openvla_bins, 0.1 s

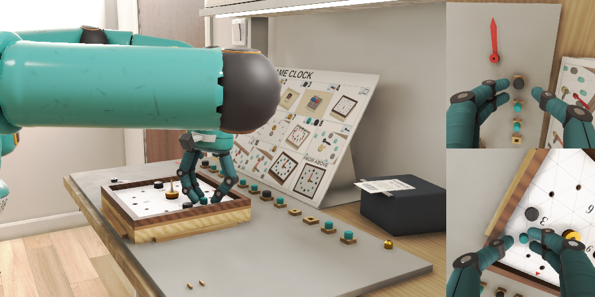R -30 87 870, -6 96 26, -88 -17 44, 20, tips 0 -19 145, 12 18 146, -12 20 147. L -41 8 1238, -6 98 18, 89 -3 46, 31, tips 0 24 145, 12 -24 146, -12 -24 147. Base. Camera 337, -1 -97 -22

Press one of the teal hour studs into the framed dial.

128 128 128 128 128 128 47 128 128 129 128 128 128 128 128 128 128 128 128 128 128 128 63 128 128 128 128 128 128 128 128 128 128 128 128
